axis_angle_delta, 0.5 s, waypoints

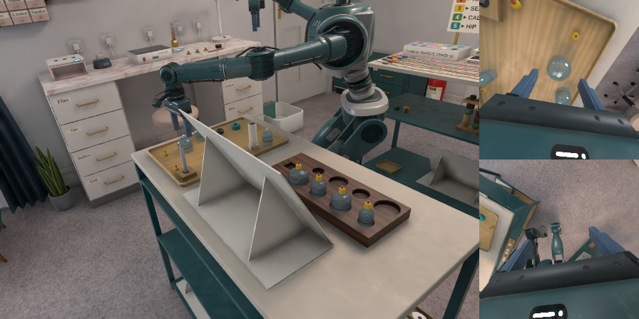R 389 -235 337, 0 0 -100, 0 -100 0, 110. L 604 390 89, 0 0 -100, 75 -66 0, 78. Base. Camera 185 1397 558, 18 -85 -50, -98 -16 -9

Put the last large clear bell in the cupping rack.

right position: 0.0 0.0 0.0
left position: 0.2 0.1 -5.2; rotation: 0.55 0.39 0.74 0.2
base: 0.0 0.0 0.0
